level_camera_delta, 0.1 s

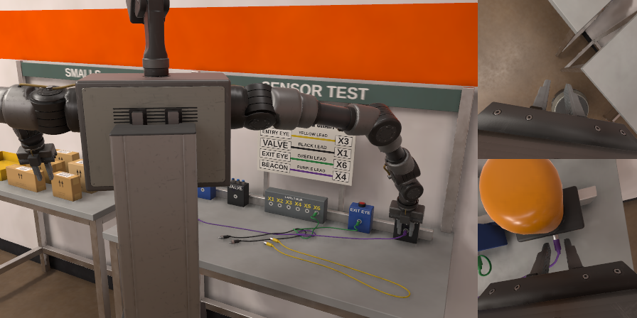R 606 705 1433, 16 94 30, 88 0 -47, 28. L -666 499 1424, 2 94 34, 99 -6 11, 28. Base. Camera 760, 0 29 96, 100 -1 0

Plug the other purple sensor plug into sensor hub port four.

R492472487500500500500 L500500500 B500500500
